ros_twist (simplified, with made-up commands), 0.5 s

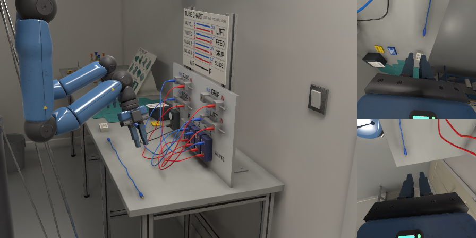R 391 -192 198, 21 -33 -92, 98 13 17, 19. L 393 337 191, 11 39 -92, -99 12 -7, 18. Base. Camera 29 -1515 734, 34 89 -31, 94 -35 2

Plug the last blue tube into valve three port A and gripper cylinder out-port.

right_twist: {linear: {x: -0.014, y: -0.025, z: -0.190}, angular: {x: -0.06, y: 0.31, z: -0.24}}
right_gripper: {position: 0.019}
left_twist: {linear: {x: -0.012, y: 0.036, z: -0.179}, angular: {x: -0.05, y: 0.12, z: 0.30}}
left_gripper: {position: 0.019}
cmd_vel: {linear: {x: 0.000, y: 0.000}, angular: {z: 0.000}}
